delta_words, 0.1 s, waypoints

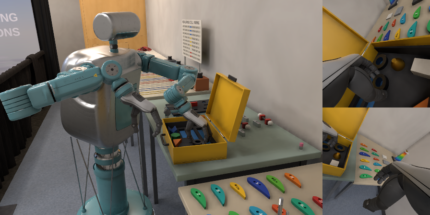R -67 366 833, 1 100 0, 92 0 -40, 58, tips 15 10 125, 21 83 125, 4 82 125. L 132 512 1032, 1 100 0, -92 1 38, 42, tips 14 -16 124, 21 -73 126, 4 -72 126. Base. Camera 1347, -1 33 95, 100 5 0

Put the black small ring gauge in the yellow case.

R right 0 tipaway 0 open 1t500500500i500500500m500500500 L up 6 tipaway 0 open 6t500503500i500497500m500498500 B500500500
